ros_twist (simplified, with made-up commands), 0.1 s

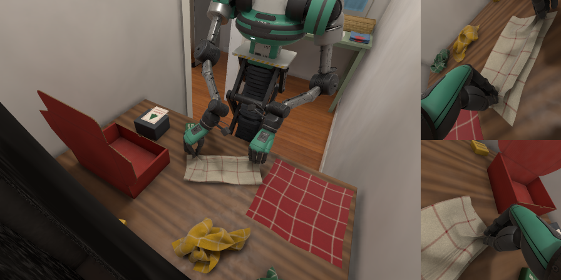R 573 -34 38, 1 0 -100, 82 -57 1, 0, tips 14 37 126, 21 50 126, 3 50 126, -13 47 122, -28 49 109. L 465 183 40, 2 0 -100, -100 10 -2, 0, tips 15 -38 126, 21 -51 126, 2 -49 126, -13 -47 122, -28 -49 109. Base. Camera 1049 300 694, -62 -34 -70, -51 86 4

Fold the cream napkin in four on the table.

right_twist: {linear: {x: -0.028, y: -0.014, z: -0.046}, angular: {x: 0.00, y: 0.00, z: -0.23}}
right_gripper: {position: 0.000}
right_thumb: {thumb_x: 0.000, thumb_y: 0.000, thumb_z: 0.000}
right_index: {index_x: 0.000, index_y: 0.000, index_z: 0.000}
right_middle: {middle_x: 0.000, middle_y: 0.000, middle_z: 0.000}
right_ring: {ring_x: 0.000, ring_y: 0.000, ring_z: 0.000}
right_little: {little_x: 0.000, little_y: 0.000, little_z: 0.000}
left_twist: {linear: {x: -0.024, y: -0.015, z: -0.048}, angular: {x: 0.00, y: 0.00, z: 0.00}}
left_gripper: {position: 0.000}
left_thumb: {thumb_x: 0.000, thumb_y: 0.000, thumb_z: 0.000}
left_index: {index_x: 0.000, index_y: 0.000, index_z: 0.000}
left_middle: {middle_x: 0.000, middle_y: 0.000, middle_z: 0.000}
left_ring: {ring_x: 0.000, ring_y: 0.000, ring_z: 0.000}
left_little: {little_x: 0.000, little_y: 0.000, little_z: 0.000}
cmd_vel: {linear: {x: 0.000, y: 0.000}, angular: {z: 0.00}}
